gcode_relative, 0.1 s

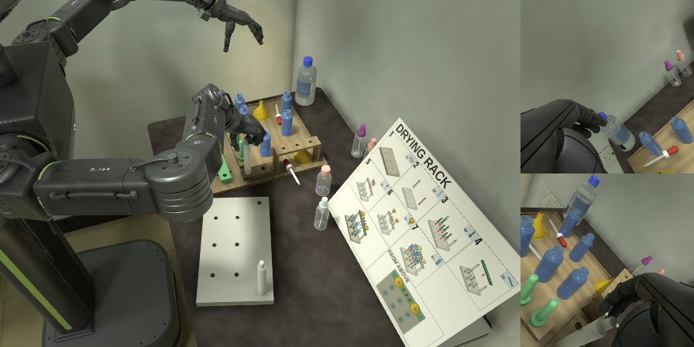R 527 -13 135, -1 0 -100, 97 26 -1, 40, tips 13 13 104, 20 66 105, 5 65 105, -8 34 55, -18 33 50. L 581 244 264, 10 -9 -99, -99 1 -10, 81, tips 13 10 103, 18 -89 104, 3 -90 105, -11 -90 102, -24 -88 86. Base. Camera 383 -762 875, 15 65 -75, 97 -24 -1

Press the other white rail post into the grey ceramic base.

T1 G91 G1 X0.0 Y0.0 Z0.0 A0.0 B0.0 C0.0 S40.4
